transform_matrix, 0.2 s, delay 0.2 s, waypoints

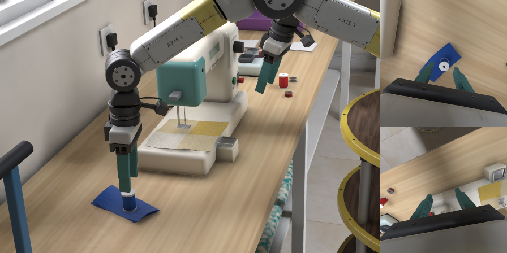R 511 -82 934, 30 -4 -95, 14 99 0, 64. L 714 415 882, 5 1 -100, -18 98 0, 56. Camera 146 1533 1586, 31 -85 -42, -95 -32 -6
right matrix: -0.944 0.141 0.300 0.511 0.134 0.990 -0.043 -0.082 -0.303 -0.001 -0.953 0.934; gripper: 0.064
left matrix: -0.982 -0.180 0.053 0.714 -0.179 0.984 0.013 0.415 -0.055 0.003 -0.999 0.882; gripper: 0.056

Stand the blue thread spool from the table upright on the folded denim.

right matrix: -0.944 0.140 0.300 0.511 0.133 0.990 -0.043 -0.081 -0.303 -0.001 -0.953 0.935
left matrix: -0.982 -0.180 0.051 0.677 -0.180 0.984 0.012 0.400 -0.052 0.003 -0.999 0.936
